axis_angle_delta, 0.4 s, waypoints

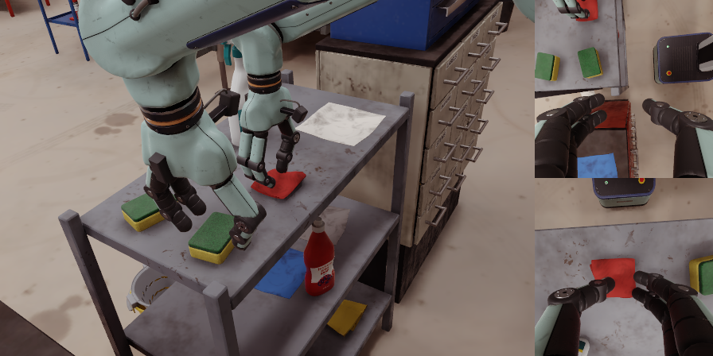R 703 -34 951, 0 0 -100, 12 99 0, 28, tips 0 -26 177, 15 25 178, -15 25 179. L 571 274 1092, 8 -21 -97, -100 0 -8, 60, tips 0 42 176, 15 -41 178, -15 -40 178. Camera 217 606 1478, 51 -65 -56, -82 -57 -8

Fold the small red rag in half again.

right position: -0.1 -1.0 -1.7; rotation: 0.08 -0.05 -1.00 0.7; thumb: 0.0 0.0 0.0; index: 0.0 0.0 0.0; middle: 0.0 0.0 0.0
left position: 0.0 0.0 0.0; gripper: 6.0; thumb: 0.0 -0.1 0.0; index: 0.0 0.0 0.0; middle: 0.0 0.1 0.0
